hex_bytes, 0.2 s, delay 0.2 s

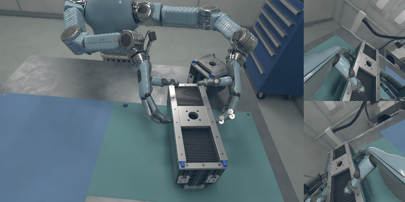R 80 450 430, 92 40 -4, -22 42 -88, 108, tips 16 23 126, 27 155 128, 7 155 127, -11 156 122, -28 156 103. L 204 447 432, -91 39 -12, -30 -45 84, 108, tips 16 -23 126, 28 -155 127, 7 -155 127, -11 -156 122, -28 -156 103. Camera 622, 2 72 69, 100 -3 0

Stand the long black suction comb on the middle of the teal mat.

7D78527E27CA7EC8601A78008008008008008008008008008008008008008008007D77D07F781A7F97CA1618008008007F48047FC800800800800800800800800800
